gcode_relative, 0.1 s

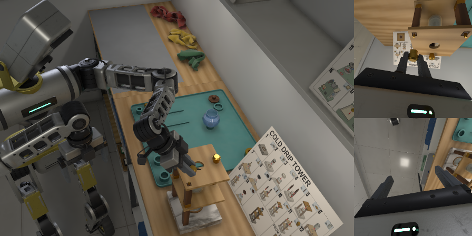R 403 4 361, 0 0 -100, 0 100 0, 110. L 577 256 339, 40 47 -79, -76 65 0, 25. Base. Camera 1059 -234 1205, -54 48 -69, 63 77 4

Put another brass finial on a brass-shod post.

T2 G91 G1 X0.3 Y-0.4 Z-10.4 A0.0 B0.0 C0.0 S18.9
